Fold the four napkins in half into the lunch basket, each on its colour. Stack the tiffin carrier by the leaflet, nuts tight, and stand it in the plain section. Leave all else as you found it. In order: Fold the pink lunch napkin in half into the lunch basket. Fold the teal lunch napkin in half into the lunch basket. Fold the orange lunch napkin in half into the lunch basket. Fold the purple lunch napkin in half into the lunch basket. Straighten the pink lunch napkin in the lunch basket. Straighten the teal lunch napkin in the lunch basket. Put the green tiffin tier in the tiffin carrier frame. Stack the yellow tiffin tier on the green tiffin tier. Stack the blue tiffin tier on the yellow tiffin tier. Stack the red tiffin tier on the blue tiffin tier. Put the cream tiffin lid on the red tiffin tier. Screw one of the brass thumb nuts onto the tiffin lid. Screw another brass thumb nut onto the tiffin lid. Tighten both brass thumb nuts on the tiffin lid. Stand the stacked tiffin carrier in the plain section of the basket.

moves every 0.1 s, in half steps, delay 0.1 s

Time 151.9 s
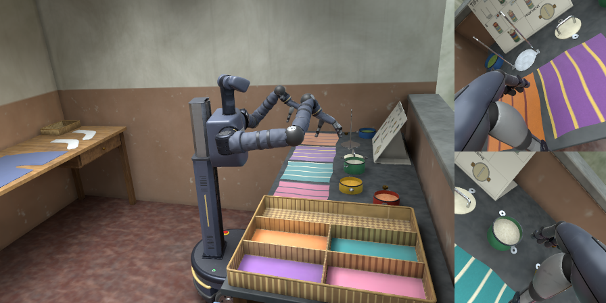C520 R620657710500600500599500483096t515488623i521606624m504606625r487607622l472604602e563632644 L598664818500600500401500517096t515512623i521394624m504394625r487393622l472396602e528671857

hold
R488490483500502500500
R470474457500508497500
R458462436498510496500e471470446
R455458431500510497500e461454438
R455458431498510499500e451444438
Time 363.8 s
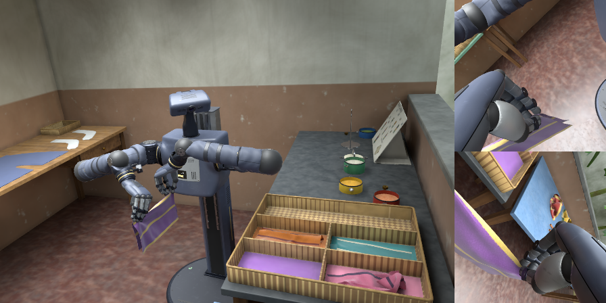C520 R407657523484591462592499460000t516536623i521548625m504545625r487547622l472549610e336638598 L426656573499600501591502458000t515465623i521452624m504453625r487453622l473451609e523621541

B570500500
B568500500
B566500500
B563500499
B560500500
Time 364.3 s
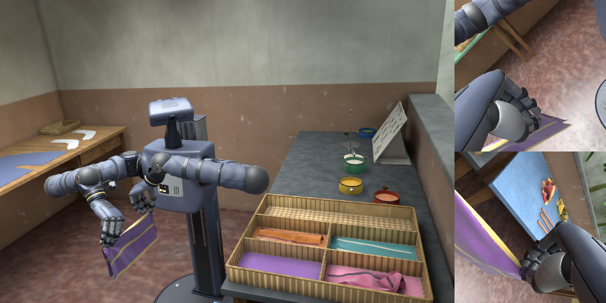C520 R392657488484591462591499460000t516536623i521548625m504545625r487547622l472549610e321638564 L411656538499600501591502458000t515465623i521452624m504453625r487453622l473451609e508621506

B557500500
B554500500
B551500499
B547500500
B543500500
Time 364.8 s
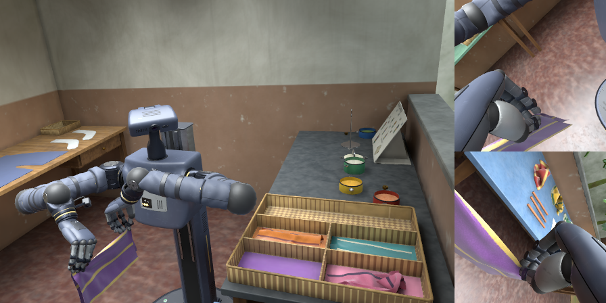C520 R380657460484591462591499460000t516536623i521548625m504545625r487547622l472549610e309638536 L399656510499600501591502458000t515465623i521452624m504453625r487453622l473451609e496621478

B539500500
B535500499
B531500500
B527500500
B522500500
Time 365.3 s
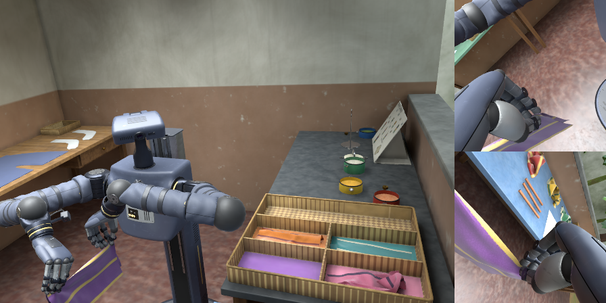C520 R371657442484591462591499459000t516536623i521548625m504545625r487547622l472549610e301638518 L390656492499600501591502458000t515465623i521452624m504453625r487453622l473451609e488621459

B517500500
B512500500
B507500499
hold
hold
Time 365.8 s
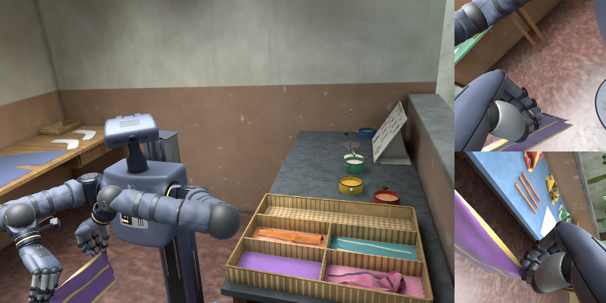C520 R368657434484591462591499460000t516536623i521548625m504545625r487547622l472549610e297638510 L387656484499600501591502458000t515465623i521452624m504453625r487453622l473451609e485621452

hold
B500500500
hold
hold
hold
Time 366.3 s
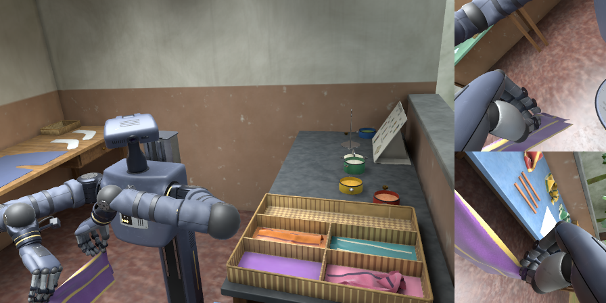C520 R368657434484591462591499460000t516536623i521548625m504545625r487547622l472549610e297638510 L387656484499600501591502458000t515465623i521452624m504453625r487453622l473451609e485621452

hold
hold
hold
B500500504
B500500510
B500500517
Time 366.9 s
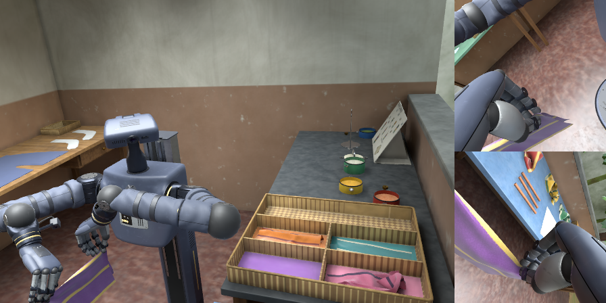C520 R369657434484591461592499460000t516536623i521548625m504545625r487547622l472549610e298638509 L388656484499600501591502459000t515465623i521452624m504453625r487453622l473451609e485621452

B500500524
R503500500 B500500531
B500500537
B500500543
L503500500 B500500549
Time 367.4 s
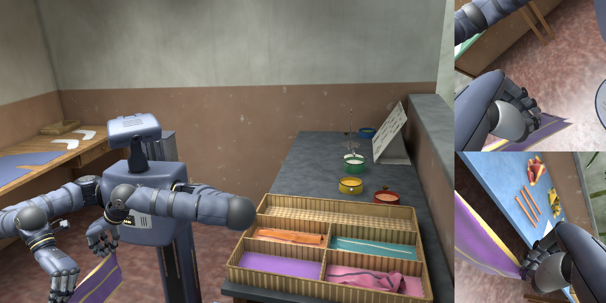C520 R384657430489591460595499470000t516536623i521548625m504545625r487547622l472549610e303638499 L397656482499600501595502469000t515465623i521452624m504453625r487453622l473451609e495621459

B500500555
R503500500 B500500560
B500500564
B500500569
B500500573
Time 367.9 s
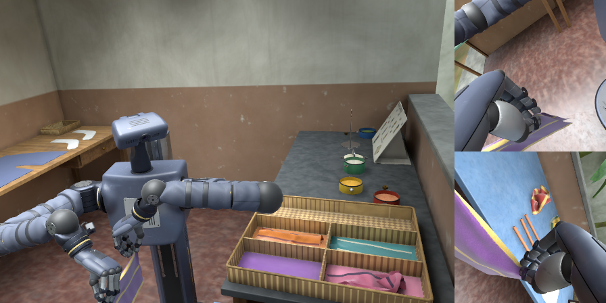C520 R414657427498591458600499492000t516536623i521548625m504545625r487547622l472549610e320638477 L415656480498600501600502490000t515465623i521452624m504454625r487453622l473451609e516621479

B500500576
B500500579
B500500582
B500500584
R502498501t501510497 B500500585
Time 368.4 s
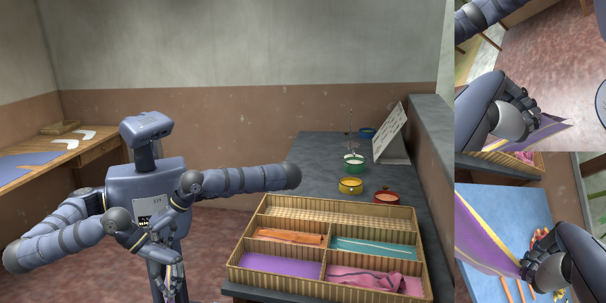C520 R454657434510591460598499521000t516536623i521548625m504545625r487547622l472549610e348638455 L440656485498600500598502520000t515465623i521452624m504454625r487453622l473451609e536621513

B500500585
B501500585
B501500585
B500500585
B500500583
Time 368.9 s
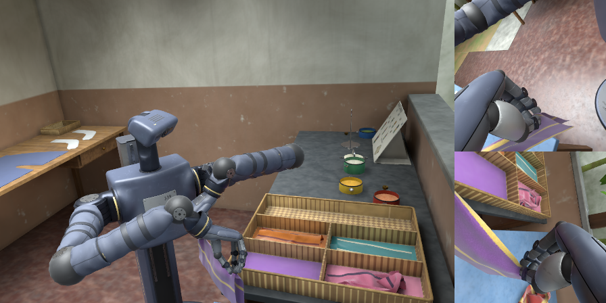C520 R493657453522591465586499551000t516536623i521548625m504545625r487547622l472549610e386638440 L463656497498600500587502550000t515465623i521452624m504454625r487453622l473451609e546621554

B500500580
B500500577
B500500574
R498500499 B500500571
B500500567
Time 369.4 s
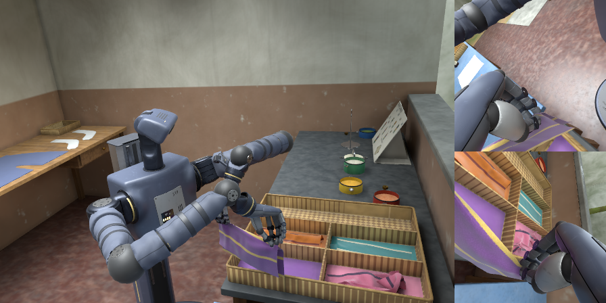C520 R521657481531591473568499574000t515536623i521548625m504546625r487547622l472549610e424638438 L480656515498600499569502572000t515465623i521452624m504454625r487453622l473451609e543621594

B500500562
R498500499 B500500556
B500500550
B500500545
B500500539
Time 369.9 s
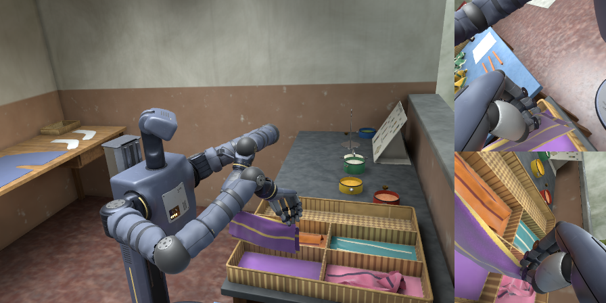C520 R536657507536591480550499586000t515536623i521548625m504546625r487547622l472549610e451638444 L489656531499600499552502586000t515465623i521452624m504454625r487453622l473451609e533621622

B500500532
R500500497 L498500499 B500500525
B500500519
B500500512
R498500499 L498500499 B500500505
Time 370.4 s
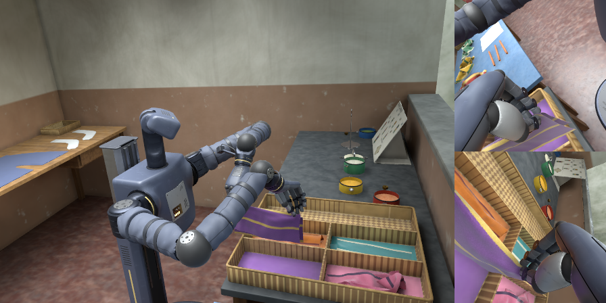C520 R542657519538591484541499591000t515536623i521548625m504546625r487547622l472549610e465638449 L492656539499600499543502590000t515465623i521452624m504454625r487453622l473451609e525621635

hold
hold
hold
hold
hold
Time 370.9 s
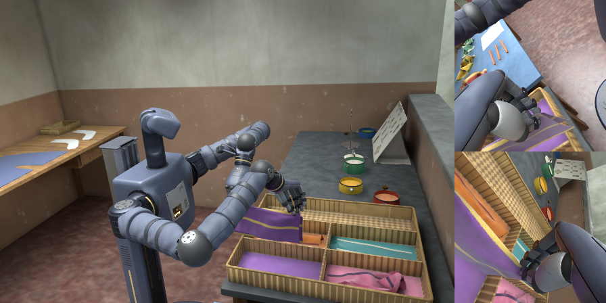C520 R542657520538591484541499591000t515536623i521548625m504546625r487547622l472549610e466638449 L492656539499600499542502591000t515465623i521452624m504454625r487453622l473451609e525621636

hold
hold
hold
hold
hold
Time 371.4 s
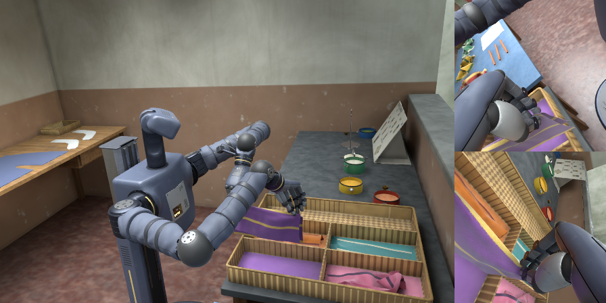C520 R542657520538591484541499591000t515536623i521548625m504546625r487547622l472549610e466638449 L492656539499600499542502591000t515465623i521452624m504454625r487453622l473451609e525621636

hold
hold
hold
hold
R501500496 L501500496
R506504479498498496500 L502504474500498500500
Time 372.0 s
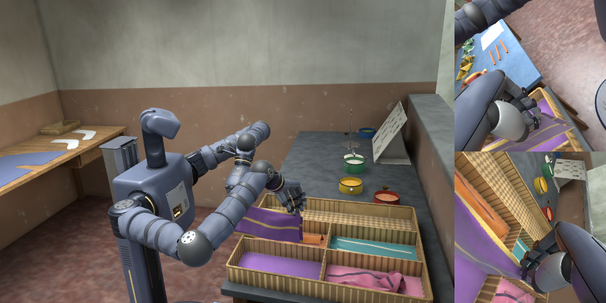C520 R542657520538591484541499591000t515536623i521548625m504546625r487547622l472549610e466638449 L492656539499600499542502591000t515465623i521452624m504454625r487453622l473451609e525621636

R513508460498496493500 L506508449500496500500
R515510446498494493500 L510510437500494500500
R515510444498494493500 L511510436500494500500
R517508448496494492500 L510508440500494500500
R516506449496494492500 L509508442500494500500e504486445
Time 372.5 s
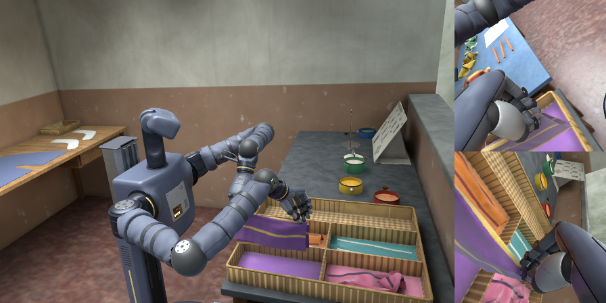C520 R545659508544588484537499593000t515536623i521548625m504546625r487547622l472549610e462642445 L494658525499600499539501592000t515465623i521452624m504454625r487453622l473451609e528619625

R514508448498494493500 L510508440498494499500
R513510447498496493500 L509508442498494499500
R506520462499496494500 L503518460
R500532480500498497500 L497530480
R497536490 L496534492
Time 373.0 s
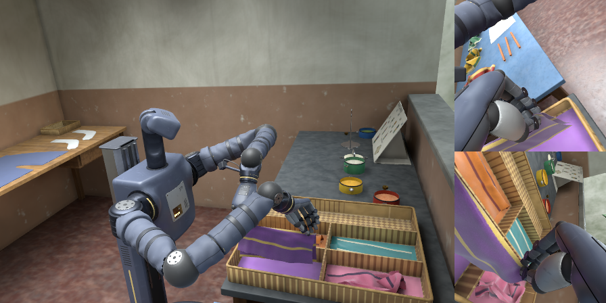C520 R548663496550585484533498595000t515536623i521548625m504544624r487547622l472549610e457646441 L496662512499600499535501594000t515465623i521452624m504454625r487453622l473451609e529618611

R497534490 L495534494
R496534489e489510492 L493534490
R494534488 L492532487e502506487
R495526486 L494526488e501500486
R495518486 L492516487
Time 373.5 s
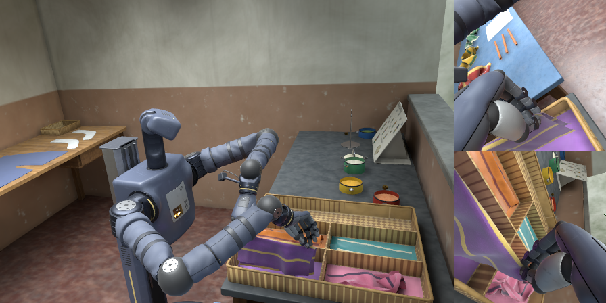C520 R547671493550585484533499594000t515536623i521548625m504544624r487547622l472549610e453650438 L495671509499600499535501594000t515465623i521452624m504454625r487453622l473451609e530621608

R495516486 L492514487
R495514486 L494512485
R494512485 L494512485
R495512484 L494512485
R495512484 L494512488
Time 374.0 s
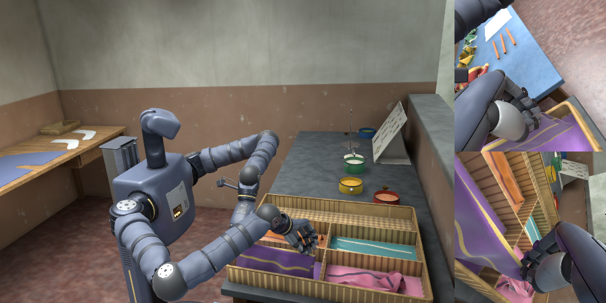C520 R545675489550585484533499594000t515536623i521548625m504544624r487547622l472549610e450653436 L494674505499600499535501594000t515465623i521452624m504454625r487453622l473451609e530622603

R497514488 L494512488
R500512497 L497512498
R504510505 L500510507
R506510512 L503510512
R505510514 L503510512
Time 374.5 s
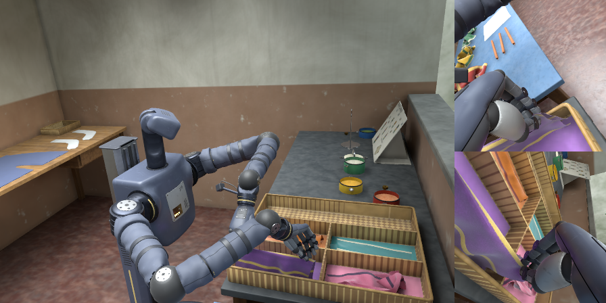C520 R545679488550585484533499594000t515536623i521548625m504543624r487547622l472549610e448654436 L493677504499600499535502594000t515465623i521452624m504454625r487453622l473451609e530623601

R504510511 L504510511
R504512511 L504510511
R504512511 L503510512
R503510512 L503510512
R503512512 L505510514
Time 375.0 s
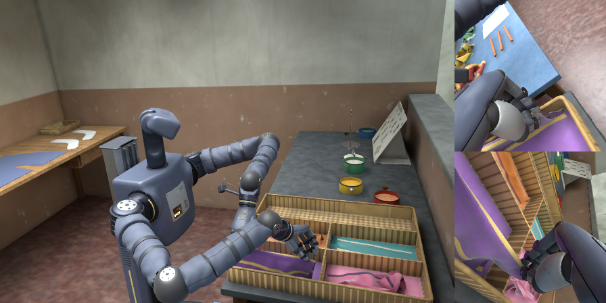C520 R546682491550585484533499594000t515536623i521548625m504543624r487547622l472549610e450656437 L494680507499600498535502594000t515465623i521452624m504454625r487453622l473451609e531625604

R503514512 L505512514
R505514514 L504514515
R505512514 L505516516
R505512514 L506516515e501502516
R505514514 L505516514
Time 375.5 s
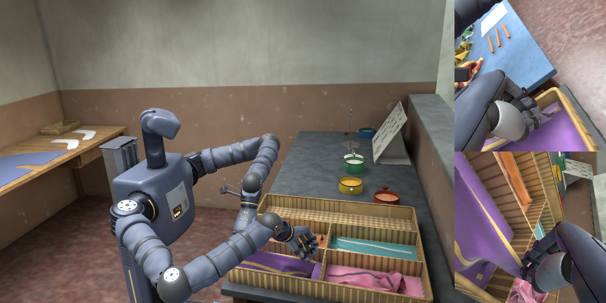C520 R547685495550585484533499594000t515536623i521548625m504543624r487547622l472549610e452657438 L496684511499600499535502594000t515465623i521452624m504454625r487453622l473451609e531627608

R505514514 L503514512
R505514514 L504514515
R505514514 L505514514
R505514514 L505514514
R506516515 L505516516
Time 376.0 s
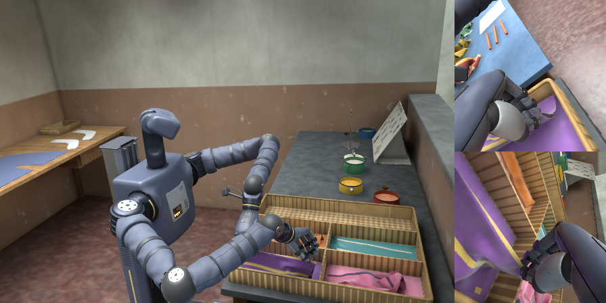C520 R548689499550585484533499594000t515537623i521548625m504544624r487547622l472549610e454659440 L497688514499600499535502594000t515465623i521452624m504454625r487453622l473451609e532629612

R507518518 L505518516
R507518518 L505518516
R505518516 L504518518
R505520516 L506520519
R506520519 L506520519
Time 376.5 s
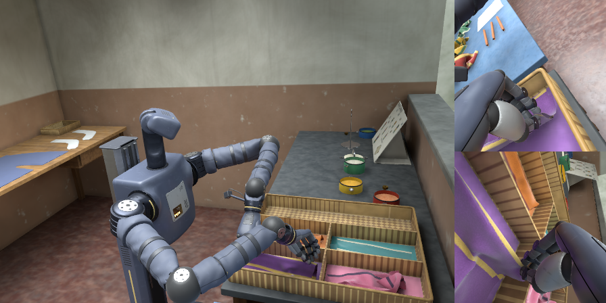C520 R550694503550585484533499594000t515537623i521548625m504543624r487547622l472549610e456661443 L499693519499600498535502594000t515465623i521452624m504454625r487453622l473451609e532632616

R508518519 L505518516
R508516516 L505518516
R505516514 L506516515
R503514512 L505514514
R503512512 L505514514e499502512
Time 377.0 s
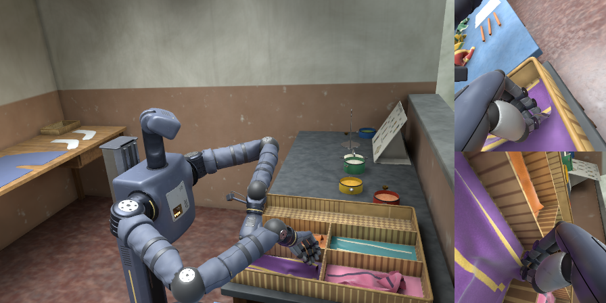C520 R552699508550585484533499594000t515537623i521548625m504543624r487547622l472549610e458664445 L500698523499600498535502594000t515465623i521452624m504454625r487453622l473451609e532635621

R505512514 L503514512
R505512514 L503512512
R503512512 L503514512
R504510511 L506512512
R504512511 L504512511
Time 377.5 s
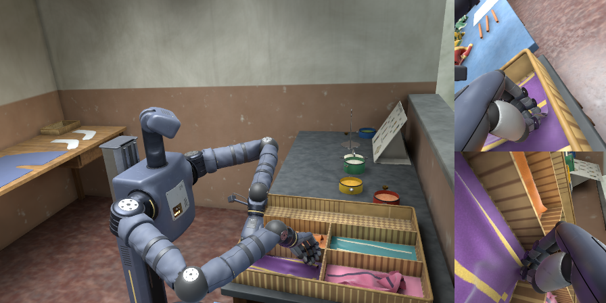C520 R553702511550585484533499594000t515537623i521548625m504543624r487547622l472549610e460665448 L501702527499600499535502594000t515465623i521452624m504454625r487453622l473451609e531637624

R502508507 L502508507
R500502503
hold
hold
hold
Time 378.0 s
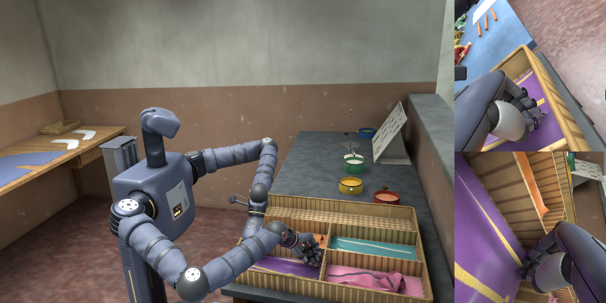C520 R553703512550585484533499594000t515537623i521548625m504543624r487547622l472549610e461666449 L502703528499600499535502594000t515465623i521452624m504454625r487453622l473451609e531638626

R501500498t501508497i499494497m500500499r500501500 L498498499i499505498m501503498l499499500
R500502497t501503499i500501500m499507501r500507501l499505500 L498498496t500496499i499498500m500496500r500494501l499494501
R498500496t500496501i500511501m499519504r500513500l499512500 L498496496t500502500i500489501m500487500r500490500l500490501
R498498496t500492502i500513501m499519502r500515500l499516500 Lt500506501i500485501m500485501r500487500l500485501
Ri500515500m500513500l500511500 L498496499t500507501i500486500m500486500r501492499l500490500
R500496503i500508500m501508499r500507500l501507500 L500494500i500493500r500491500l501495499
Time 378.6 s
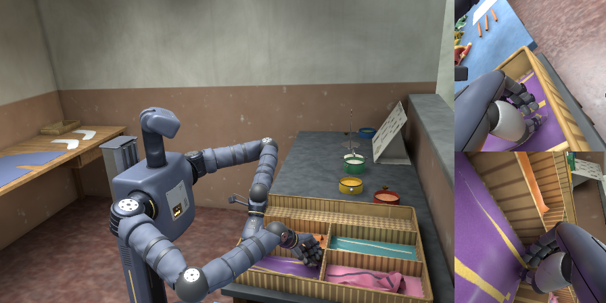C520 R553703511550585484533499594012t515532624i521559626m504559626r487560622l471562610e460666448 L502702527499600499535502594012t515468624i521440625m504441625r487442622l472439610e531638625

R500490507m501507500 L500490503m500497500r500495500l500496499
R502486511m500507501 L502486507
R502484511m500506501 L502482507r500499500l500497500
R503482510m500506501 L504482505
R502482507 L502484504
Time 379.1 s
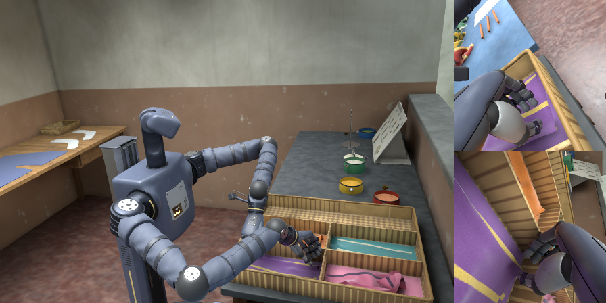C520 R553700512550585484533498594020t515529625i521565626m504564625r487565622l472567610e461665448 L502699528499600499535502594020t515471624i521436625m504436625r487435622l472433609e531636626

R501482506 L502486504
R501484506 L500486503
R500486503 L499486502
R500486500m500498500 L499486502
R500482500m500497500 L500482500
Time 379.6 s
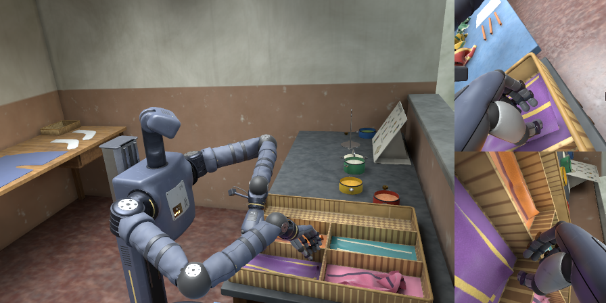C520 R554696513550585484533499595023t515529625i521565626m504568625r487565622l472567610e462663449 L502695529499600499535502594020t515471624i521436625m504436625r487435622l473433609e530635628

R501468496m500497500 L499468494e497478498
R499452492e503472492 L498454489
R497444488 L495446486
R494442488 L495444486
R493444490 L495444486
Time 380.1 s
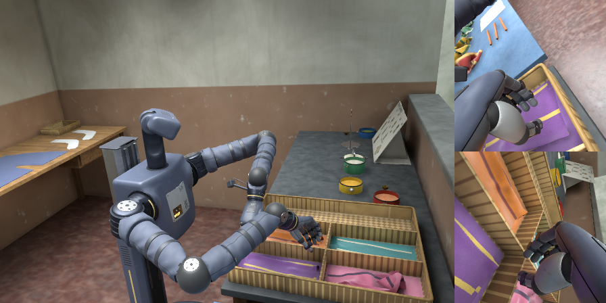C520 R553685511550585484533499594021t515529625i521565626m504565625r487565622l472567610e463658447 L502684526499600498535502594020t515471624i521436625m504436625r487435622l473433609e530630627

R496444489 L495444486
R497444488 L495442486e497468488
R494450488 L497446488e496470489
R496468492 L498466493
hold
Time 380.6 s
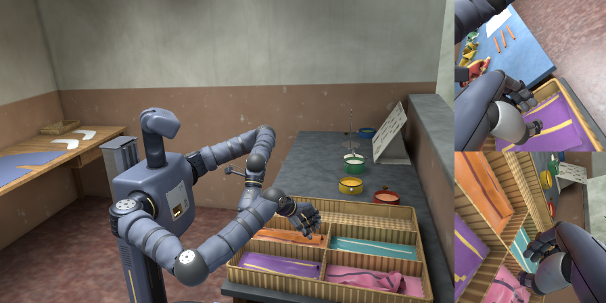C520 R552671508550585484533498595021t515529625i521565626m504565625r487565622l472567610e462650446 L501670523499600498535502594020t515471624i521436625m504436625r487435622l473433609e529622623

hold
hold
hold
hold
B500500503
B500500511
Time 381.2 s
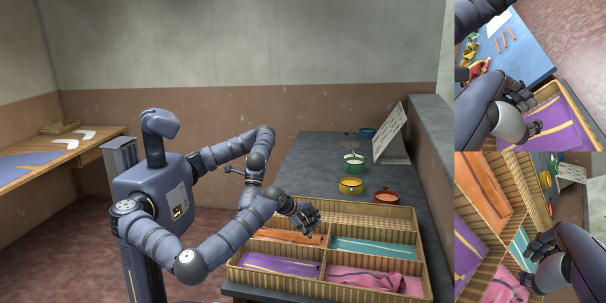C520 R552670508550585484533499594021t515529625i521565626m504565625r487565622l472567610e462650446 L501669523499600499535502594020t515471624i521436625m504436625r487435622l473433609e529622623

B500500523
R500500503 L500500503 B500500535
B500500545
B500500554
R500498503 B500500563
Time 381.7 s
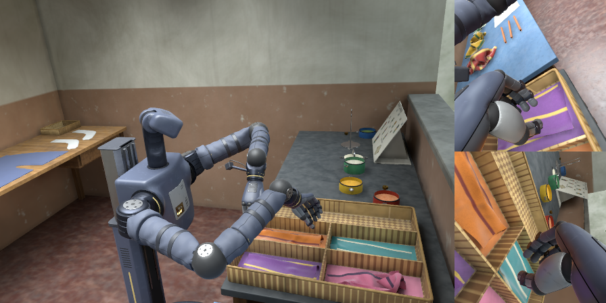C520 R557670525552585490521498598021t515529625i521565626m504565625r487565622l472567610e473650451 L505669534499600499524502597020t515471624i521436625m504436625r487435622l473433609e522622634

B500500570
L500500503 B500500575
R500500503 B500500577
R499500502 B500500579
B500500578
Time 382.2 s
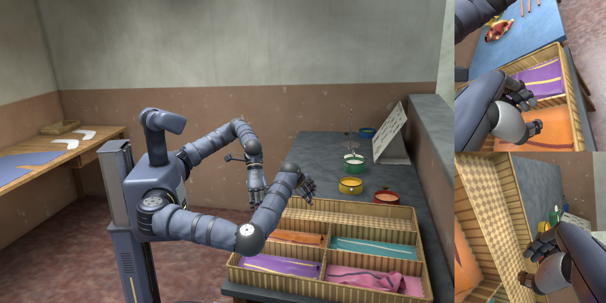C520 R563670566552585504494499600021t515529625i521565626m504565625r487565622l472567610e501650472 L510669560500600498497502600020t515471624i521436625m504436625r487435622l473433609e500622661

B500500576
B500500572
B500500567
B500500559
B500500550
